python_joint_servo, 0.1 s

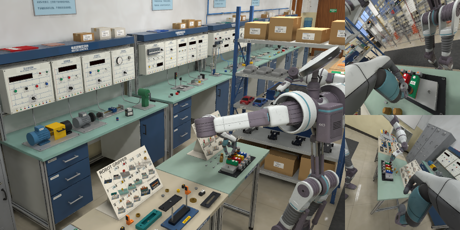R joints 108 74 -96 97 125 -72 -62, 598 -401 384, 0 0 -100, 17 99 0, 22, tips 24 29 133, 25 88 135, 9 54 92. L joints 81 61 -95 109 114 -58 -78, 494 210 126, 0 -3 -100, 35 94 -3, 8, tips 22 -38 153, 24 -77 155, 9 -56 79. Torso joints 558. Base. Camera -1105 1653 1169, 81 -49 -34, -52 -86 0
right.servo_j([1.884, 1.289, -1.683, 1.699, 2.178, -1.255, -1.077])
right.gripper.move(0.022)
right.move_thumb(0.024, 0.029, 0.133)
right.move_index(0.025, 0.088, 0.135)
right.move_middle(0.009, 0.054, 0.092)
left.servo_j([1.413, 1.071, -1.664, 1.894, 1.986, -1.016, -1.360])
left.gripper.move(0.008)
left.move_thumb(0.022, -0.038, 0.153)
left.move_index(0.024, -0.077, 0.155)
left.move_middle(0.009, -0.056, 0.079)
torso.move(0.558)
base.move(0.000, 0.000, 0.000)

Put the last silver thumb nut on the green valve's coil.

right.move_thumb(0.025, 0.029, 0.133)
left.servo_j([1.410, 1.070, -1.664, 1.892, 1.984, -1.013, -1.362])
left.gripper.move(0.000)
left.move_thumb(0.024, -0.056, 0.148)
left.move_index(0.026, -0.061, 0.149)
